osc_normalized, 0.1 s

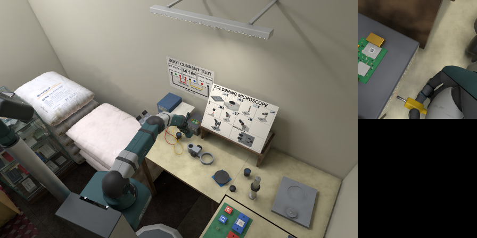R 751 -7 848, 46 52 -72, -23 -71 -67, 0, tips 18 34 106, 19 54 107, 7 45 63. Base. Camera -246 -500 2156, 61 33 -72, 38 -92 -9

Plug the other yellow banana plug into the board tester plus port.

[0.003, 0.000, -0.002, 0.000, 0.000, 0.000, 0.99, 0.000, 0.000, 0.000, 0.000, 0.000, 0.000, 0.000, 0.000, 0.000, 0.000, 0.000, 0.000]
